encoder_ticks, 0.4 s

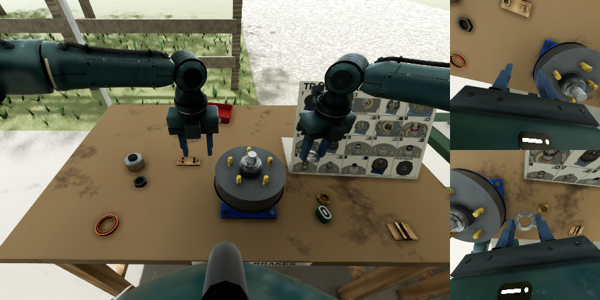R joints 98 47 -101 99 95 -84 35, 477 -226 972, 0 0 -100, 26 -97 0, 42. L joints 103 22 -107 89 102 -78 67, 485 71 975, 0 0 -100, 6 -100 0, 51. Torso joints 406. Base. Head 0 44. Camera 111 0 1338, 72 0 -70, 0 -100 0
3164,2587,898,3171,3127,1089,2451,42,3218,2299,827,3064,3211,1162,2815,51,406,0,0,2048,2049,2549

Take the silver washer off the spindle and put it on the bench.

3108,2686,876,3114,3084,1140,2302,36,3234,2148,881,2970,3249,1111,2750,51,409,0,0,2048,2049,2549
